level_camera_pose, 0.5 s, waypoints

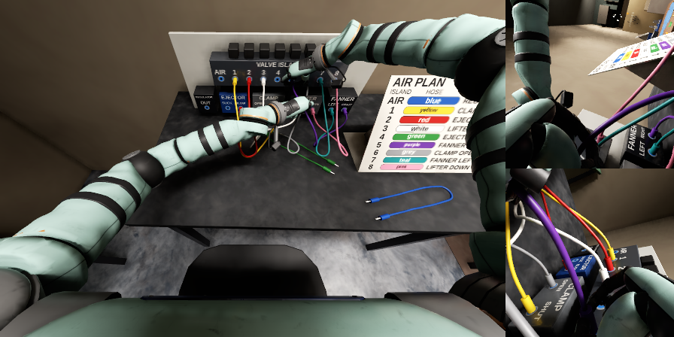R 134 348 558, -7 89 46, -100 -9 2, 4, tips 16 27 90, 16 48 91, 6 38 52. L 163 354 436, 48 62 63, -73 67 -10, 0, tips 15 -35 91, 16 -39 91, 5 -38 52. Base. Head 0 52. Camera 521, 0 85 53, 100 0 0
R533587390493589546400491502004t500500500i500500500m500500500 L541588359548562563427567490000t500500500i500500500m500500500 B500500500 E500500

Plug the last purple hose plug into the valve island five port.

R534587390493589546400491502000t501515492i502485490m500500501 L541589359548562562427567490000t503485489i504515487
